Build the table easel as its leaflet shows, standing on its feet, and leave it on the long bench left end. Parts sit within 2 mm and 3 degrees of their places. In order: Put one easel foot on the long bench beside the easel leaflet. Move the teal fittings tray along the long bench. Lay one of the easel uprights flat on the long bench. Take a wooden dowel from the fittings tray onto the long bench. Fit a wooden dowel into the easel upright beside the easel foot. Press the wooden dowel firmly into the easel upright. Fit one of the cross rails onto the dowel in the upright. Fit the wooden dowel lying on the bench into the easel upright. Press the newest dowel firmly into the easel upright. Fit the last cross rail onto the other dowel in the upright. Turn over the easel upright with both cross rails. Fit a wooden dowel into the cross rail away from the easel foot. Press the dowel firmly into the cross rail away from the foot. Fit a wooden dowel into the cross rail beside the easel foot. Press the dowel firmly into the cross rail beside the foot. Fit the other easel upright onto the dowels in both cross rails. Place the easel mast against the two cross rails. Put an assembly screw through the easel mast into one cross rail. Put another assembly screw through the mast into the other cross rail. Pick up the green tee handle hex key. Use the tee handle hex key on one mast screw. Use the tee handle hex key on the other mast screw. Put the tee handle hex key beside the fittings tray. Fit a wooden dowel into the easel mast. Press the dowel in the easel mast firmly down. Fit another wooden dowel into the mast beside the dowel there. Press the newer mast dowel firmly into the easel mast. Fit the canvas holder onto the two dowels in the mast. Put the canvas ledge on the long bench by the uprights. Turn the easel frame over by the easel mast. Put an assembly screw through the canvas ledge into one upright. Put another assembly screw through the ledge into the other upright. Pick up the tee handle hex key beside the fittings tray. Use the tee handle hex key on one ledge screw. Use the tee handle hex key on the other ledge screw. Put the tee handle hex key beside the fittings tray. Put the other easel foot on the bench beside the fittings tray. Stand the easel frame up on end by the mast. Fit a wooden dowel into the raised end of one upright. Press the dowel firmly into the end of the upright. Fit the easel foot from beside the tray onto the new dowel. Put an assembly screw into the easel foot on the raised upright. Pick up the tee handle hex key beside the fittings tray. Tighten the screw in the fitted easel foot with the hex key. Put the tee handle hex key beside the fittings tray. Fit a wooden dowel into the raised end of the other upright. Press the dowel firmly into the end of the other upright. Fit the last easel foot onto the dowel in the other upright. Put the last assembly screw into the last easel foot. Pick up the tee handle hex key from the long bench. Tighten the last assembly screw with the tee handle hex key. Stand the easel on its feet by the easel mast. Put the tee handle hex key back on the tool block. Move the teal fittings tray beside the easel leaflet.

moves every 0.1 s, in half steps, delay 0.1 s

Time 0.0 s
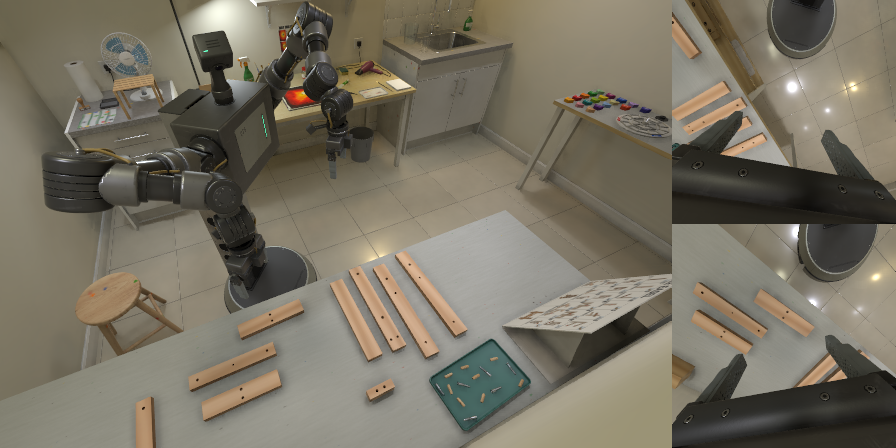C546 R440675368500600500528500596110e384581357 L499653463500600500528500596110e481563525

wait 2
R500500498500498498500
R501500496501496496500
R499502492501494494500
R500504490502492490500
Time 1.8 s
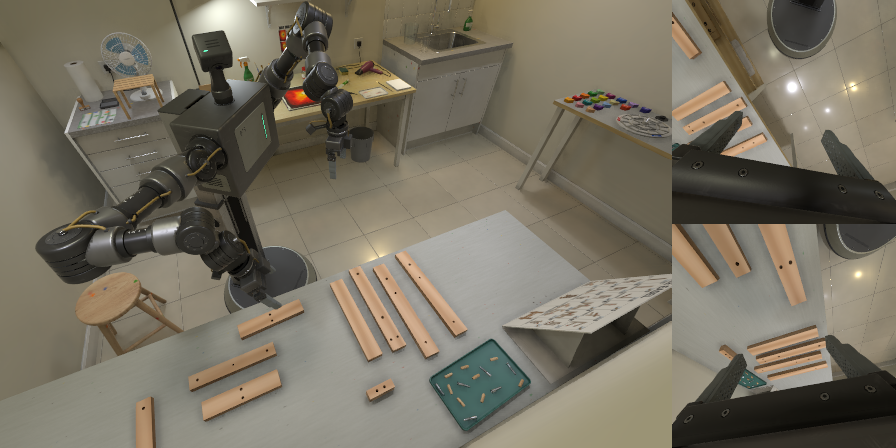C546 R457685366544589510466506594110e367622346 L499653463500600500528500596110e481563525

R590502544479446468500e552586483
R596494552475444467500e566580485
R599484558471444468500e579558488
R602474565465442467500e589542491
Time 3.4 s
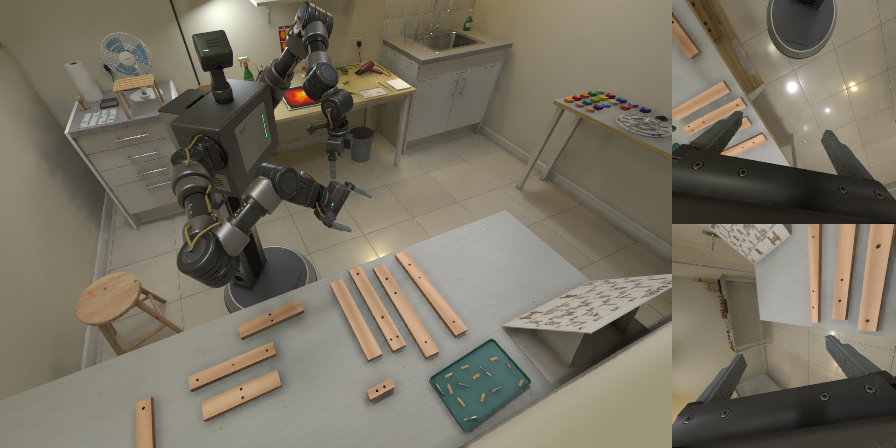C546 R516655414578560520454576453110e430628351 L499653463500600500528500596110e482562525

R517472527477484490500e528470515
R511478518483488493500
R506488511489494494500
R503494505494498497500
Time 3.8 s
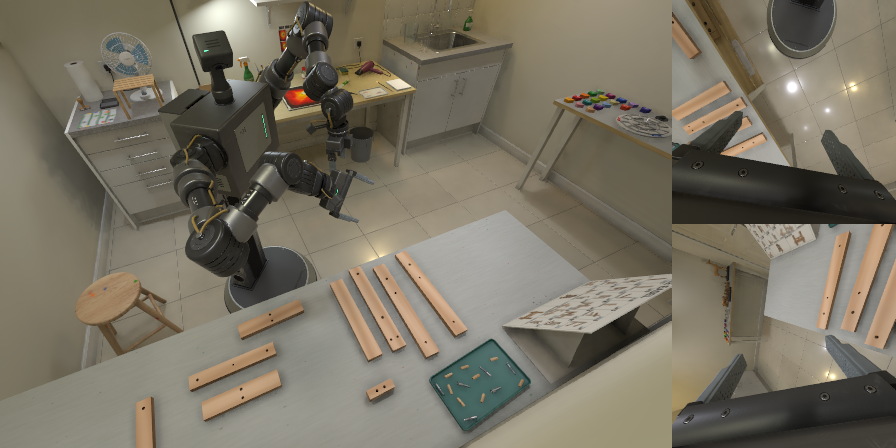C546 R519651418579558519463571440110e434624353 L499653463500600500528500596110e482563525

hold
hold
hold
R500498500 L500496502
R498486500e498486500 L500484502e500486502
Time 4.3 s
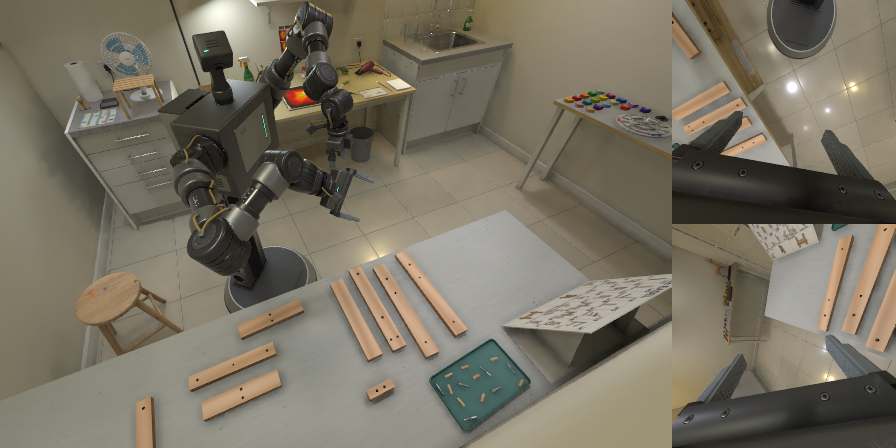C546 R519651418580558519463571440110e435623353 L499653463500600500528500596110e481562525

R498470500e498470500 L500470500e500470500
R500460502e498460500 L500460500e502460498
R500464502e498464500 L500466502e502464498
R500478502 L500480502e500478500
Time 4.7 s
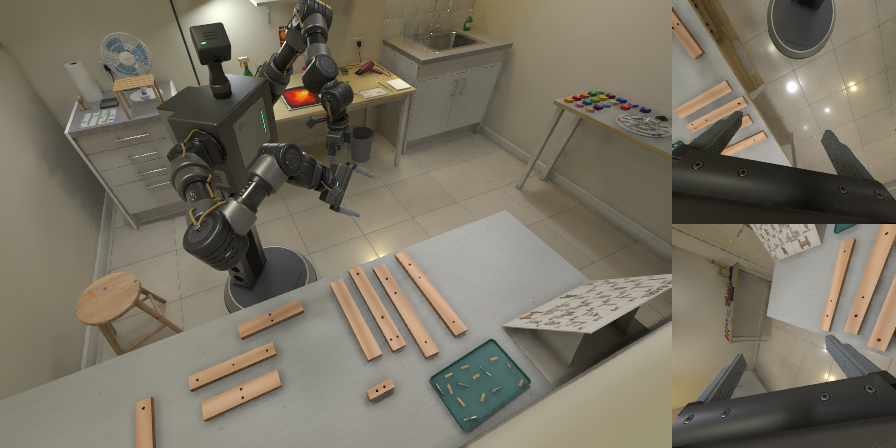C546 R519645418580557519463571440110e435618353 L499647463500600500528500596110e481558525

L500494500
hold
hold
hold
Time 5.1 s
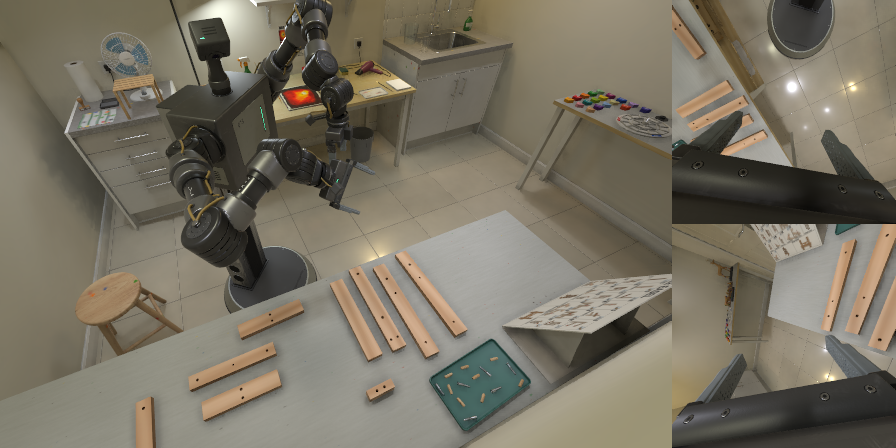C546 R519643418580558519463571440110e435616353 L499645463500600500528500596110e481555525

hold
R492510490498496502460
R480524474495490505500
R460542450490484510500
R442558429485478514500
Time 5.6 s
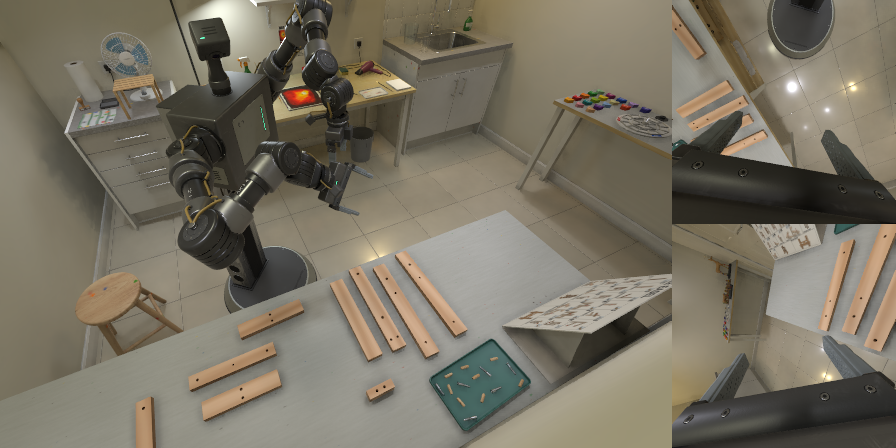C546 R517646415577560521464568436089e428619350 L499645463500600500528500596110e481555525

R434568415481472517500
R433574411480470519500
R432576413480470519500
R430578414480470519500
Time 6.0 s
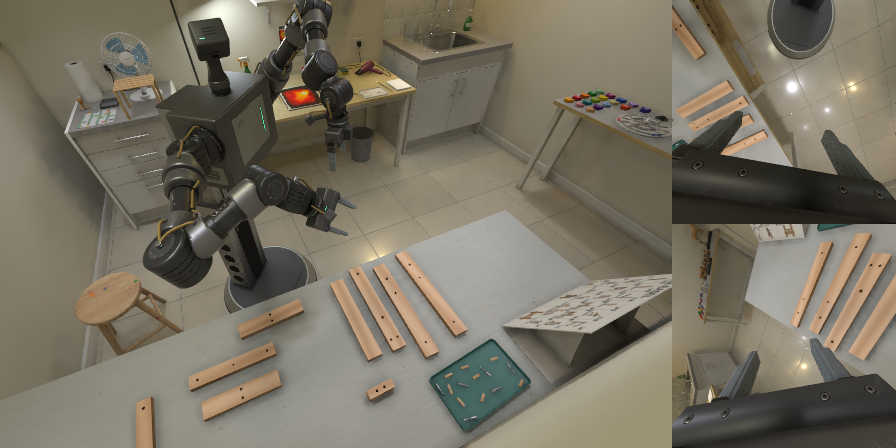C546 R505658401567569525469557424070e414623345 L499645463500600500528500596110e481555525

R428578412478470518500
R429578406478470518500
R428578404480470519500
R428576404480470519500
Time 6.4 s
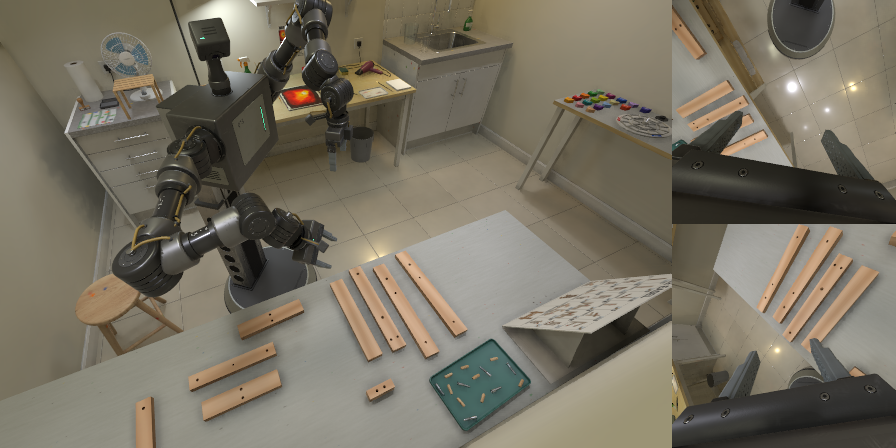C546 R492673383553581527480543412070e399626343 L499645463500600500528500596110e481555525

R427574406478470518500
R429574410478470518500e476498500
R430572412478470518500
R431572408478470518500
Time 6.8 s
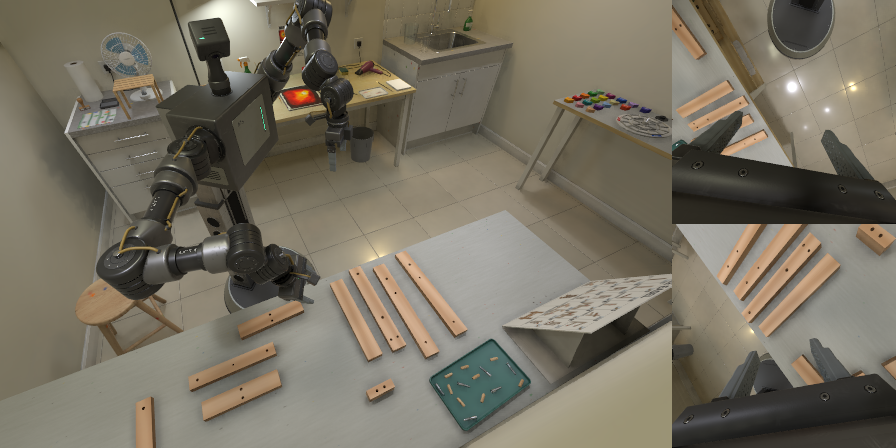C546 R476691362534591524497527404070e391626342 L499645463500600500528500596110e481555525

R431572408478470518500
R431570410478470518500
R433570409478470518500
R433572407478470518500
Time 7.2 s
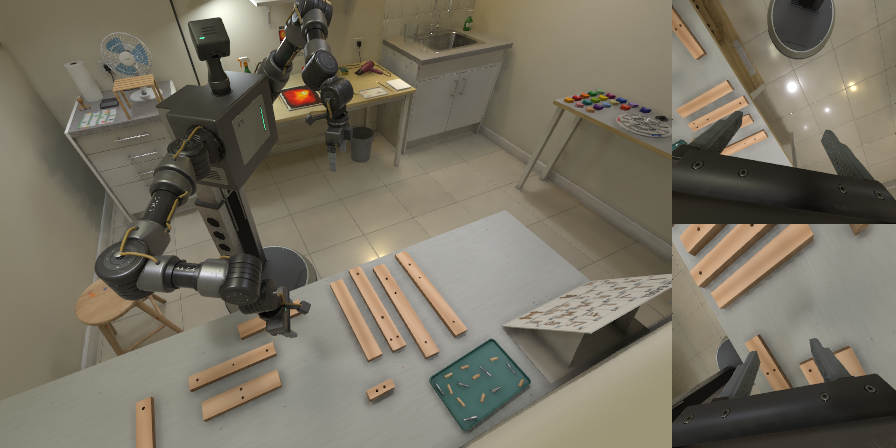C546 R462705344518597517515514402070e390629343 L499645463500600500528500596110e481555525

R436570405478472518500
R435568409479474517500
R443570423481476515500
R456572441486480512500
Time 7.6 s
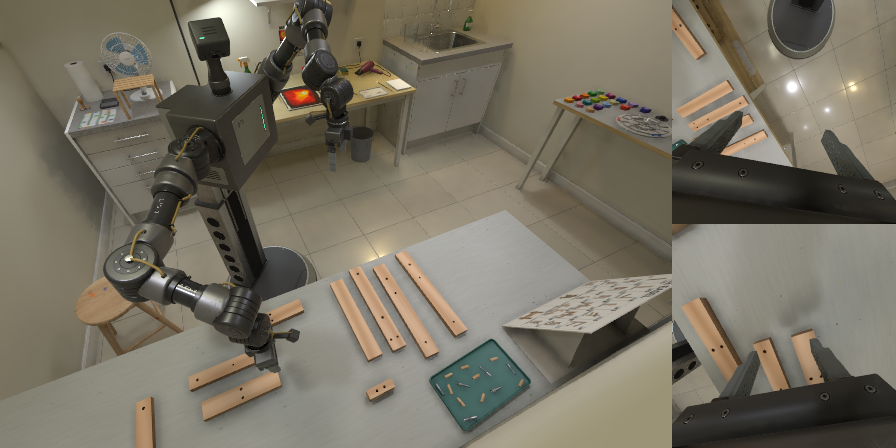C546 R449719325505600506532504405070e393632343 L499645463500600500528500596110e481555525

R474566465490488508500
R487556483
R497532495
R498512500
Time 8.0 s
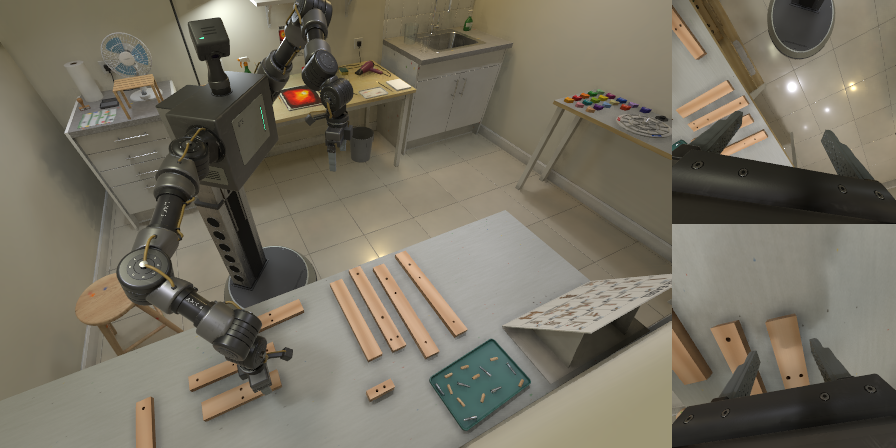C546 R444731319499600501539501408070e395636343 L499645463500600500528500596110e481555525

hold
hold
hold
R500514498
